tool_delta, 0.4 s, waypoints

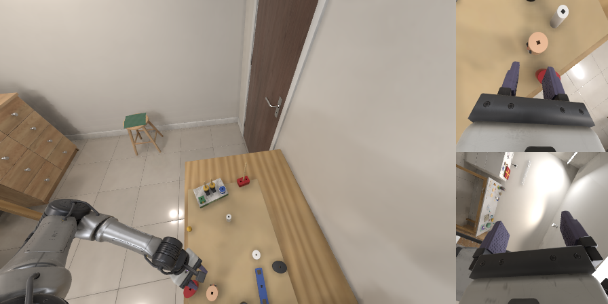R 83 -155 -465, -81 20 -56, 15 -84 -52, 94. L -112 729 -5, 48 81 -35, -59 0 -81, 44. Base. Head 25 51. Camera 833, 0 78 63, 100 0 0

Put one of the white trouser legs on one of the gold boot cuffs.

R500500500 L567530547480495528500 B500500500
